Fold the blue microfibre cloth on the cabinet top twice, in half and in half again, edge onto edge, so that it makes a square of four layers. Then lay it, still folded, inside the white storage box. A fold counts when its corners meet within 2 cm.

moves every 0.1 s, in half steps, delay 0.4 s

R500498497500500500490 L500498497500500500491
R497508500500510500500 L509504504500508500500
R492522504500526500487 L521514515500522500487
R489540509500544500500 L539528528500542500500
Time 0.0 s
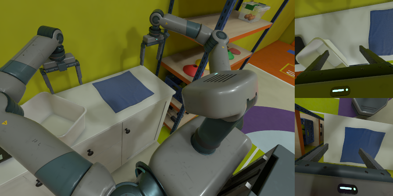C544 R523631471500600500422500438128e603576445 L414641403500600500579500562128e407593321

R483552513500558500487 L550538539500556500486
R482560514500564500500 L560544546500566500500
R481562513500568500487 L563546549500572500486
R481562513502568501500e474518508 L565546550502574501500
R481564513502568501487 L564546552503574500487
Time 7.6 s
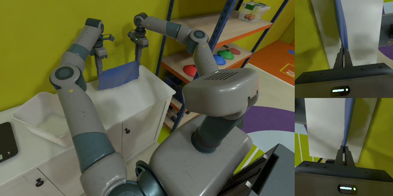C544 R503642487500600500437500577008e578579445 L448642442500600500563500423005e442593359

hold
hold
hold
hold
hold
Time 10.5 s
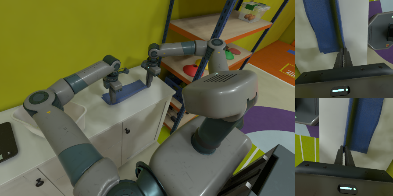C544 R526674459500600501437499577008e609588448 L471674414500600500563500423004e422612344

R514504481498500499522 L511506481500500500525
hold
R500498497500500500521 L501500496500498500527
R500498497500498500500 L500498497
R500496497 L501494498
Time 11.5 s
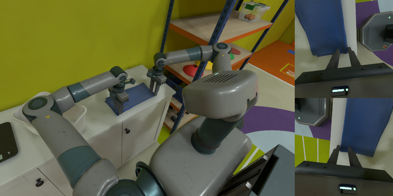C544 R535680448501600500437500577035e617592447 L479680403500600500564500423035e420617343

R517446487 L519460531500450500505e527472524
R531452478e531484488 L520478534500434500500e533482526
R544460467 L523484539500428500505e535482530
R556468461 L526484546500428500500e540486534
R562476456 L529486551500428500506
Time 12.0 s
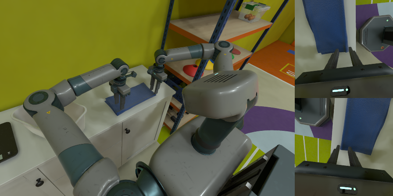C544 R535674448500600500437500577035e618588446 L481670406500600500568500427042e423611345

R566478454 L530486554500426500500
R567478452 L530486554502426501505
R567478452 L528486550503426500500
R567478452e563510474 L527486547503426500506
R563480454 L524488542503426500500
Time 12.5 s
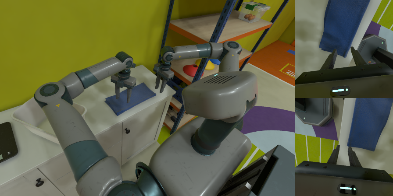C544 R544666443500600500437500577035e628587442 L486666415500600499594500467058e430607352

R560480455 L522494538500428500500
R554484460 L524510545500432500500
R548484465 L528524553500438500500
R537488473 L528538553502446501500
R528490478 L524542542502454501500
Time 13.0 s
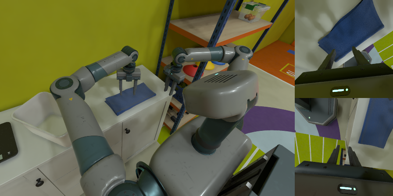C544 R557662434500600500437500577035e642589437 L491664426500600500598500519069e440605359

R516494485 L514532525503470500500
hold
hold
hold
hold
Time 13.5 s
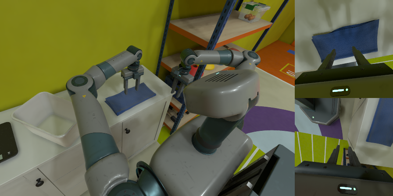C544 R567660428500600500437500577035e651593432 L497669436500600499581501558069e450607365

L488502486500500500494
L473506473500500500484
L455512460e448506472
L445516453500502500489
L441518449
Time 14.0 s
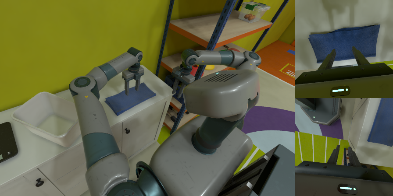C544 R568659427501600500437500577035e652593432 L497671438500600500577500564069e451609366

L439520445500502500490
L439520445
L437520447500502500489
L441518449
L445516453
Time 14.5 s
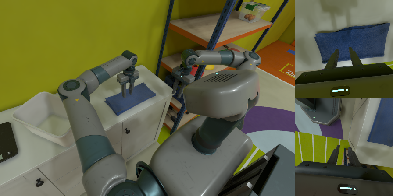C544 R568659427501600500437500577035e652593432 L489674431500600500578500563042e441610360

L458516462
L470518473e475510477
L483524483e488512489
L491526491e497508498
Re497500500 L498520493e501510498
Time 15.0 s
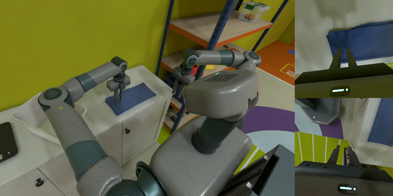C544 R568659427501600500437500577035e652593432 L477678421500600501578500562021e428613351

L500510497
L500500497500500500497
L500502497
hold
hold
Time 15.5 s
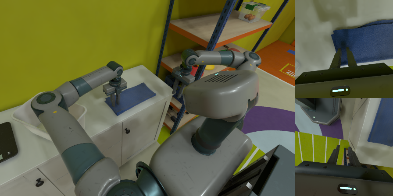C544 R568660427501600500437500577035e652594432 L473683417500600500578500562021e425615347

hold
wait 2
L500500497500502500503
L500500497500502500494
L500500497500500500500
L500500497502498501494
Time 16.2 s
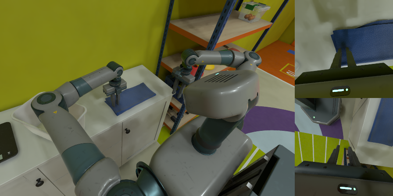C544 R568660427501600500437500577035e652593432 L473683417500600500578500562018e425616347

L500500497502498501494
L500500497500500500495
L501502498500500500500
hold
L501500498
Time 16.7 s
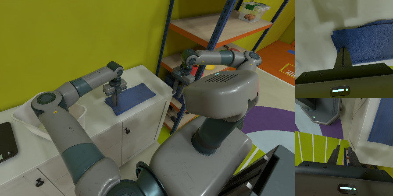C544 R568660427501600500437500577035e652593432 L473683417500600500578500562003e425616347

hold
L500500497500502500500
hold
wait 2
L501490498501498498529
L501484498
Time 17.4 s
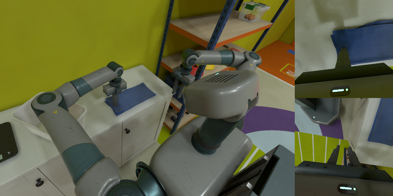C544 R568659427501600500437500577035e652593432 L473683417499600500578500562000e425615347

L501482498
L501490498
L502504501
L502516501
L502516501
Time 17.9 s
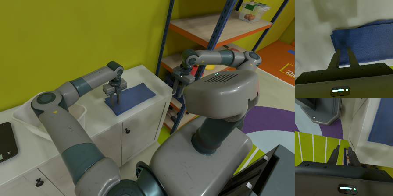C544 R568660427501600500437500577035e652593432 L473682417500600500578500562029e425615347

hold
L501502498
hold
hold
hold
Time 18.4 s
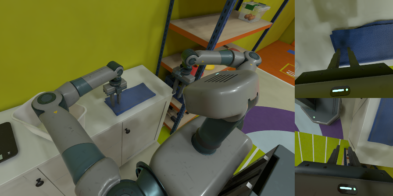C544 R568659427501600500437500577035e652593432 L474683418500600500578500562029e425616348

hold
L501502498500500500490
L501502498500500500490
L501502498500500500490
hold
L500502497500500500493
L500502497500500500493
hold
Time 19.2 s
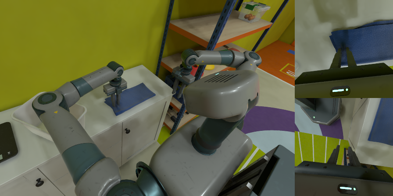C544 R568660427501600500437500577035e652593432 L474683418500600500578500562019e425616348

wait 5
L500492493
L502480487500498500500
L503472480500494500500
L503470475500492500500
L503478480
hold
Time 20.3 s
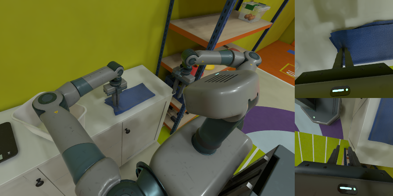C544 R568660427501600500437500577035e652593432 L474683418500600500578500562008e425616348

hold
hold
L497506498
L497512498
L494520498
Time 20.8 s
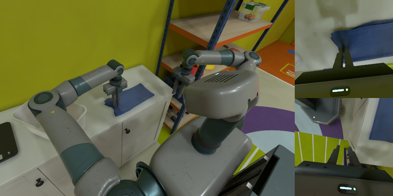C544 R568659427501600500437500577035e652593432 L475679414500600500576500565008e424614346

L494520498
L497516498501502498500
L498508496501502498514
L496502495
L493498492500500500516
L490498490
